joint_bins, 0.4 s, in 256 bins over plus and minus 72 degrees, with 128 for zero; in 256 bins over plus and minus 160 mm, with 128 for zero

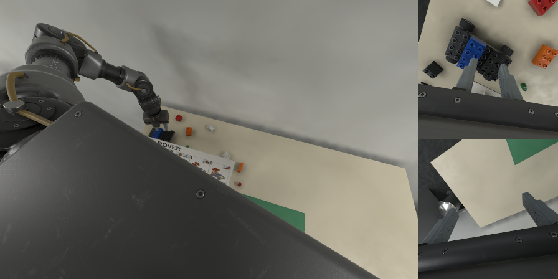R joints -4 135 2 124 -58 34 136, 356 -478 550, 0 0 -100, 0 100 0, 110. L joints 67 63 -119 94 -41 -14 -27, 367 489 90, 1 0 -100, 57 -82 0, 37. Torso joints 885. Base. Head 32 62. Camera 103 34 831, 40 25 -88, 53 -85 0

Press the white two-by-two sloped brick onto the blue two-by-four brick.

129 128 128 129 128 128 128 255 123 111 143 118 116 126 211 105 129 128 128 128 128 128
